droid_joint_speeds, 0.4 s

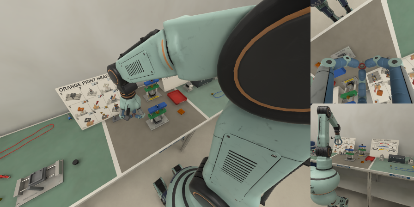R joints -16 0 114 -3 58 -14, 362 104 213, 1 0 -100, 85 53 1, 16, tips 0 -17 131, 14 7 131, -14 8 131. Torso joints 255. Base. Head -31 48. Camera 41 169 652, 57 -34 -74, -52 -86 0

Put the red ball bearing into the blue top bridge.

[0.69, 0.04, -0.05, 0.12, -0.01, -0.67, 0.99, 0.000, 0.000, 0.000, 0.000, 0.000, 0.000, 0.000, 0.000, 0.000, 0.000, 0.000, 0.000, 0.000, 0.00, 0.00]
